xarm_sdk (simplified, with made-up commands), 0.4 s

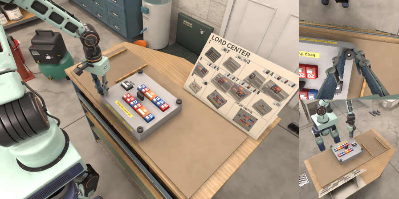R 340 207 97, -1 0 -100, -38 93 0, 23. Base. Camera 80 -432 774, 43 50 -75, 75 -66 -1
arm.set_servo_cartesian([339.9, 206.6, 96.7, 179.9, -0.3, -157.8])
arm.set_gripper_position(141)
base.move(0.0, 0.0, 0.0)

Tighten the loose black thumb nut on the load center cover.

arm.set_servo_cartesian([340.6, 206.8, 98.1, 179.9, -0.3, -158.1])
arm.set_gripper_position(229)
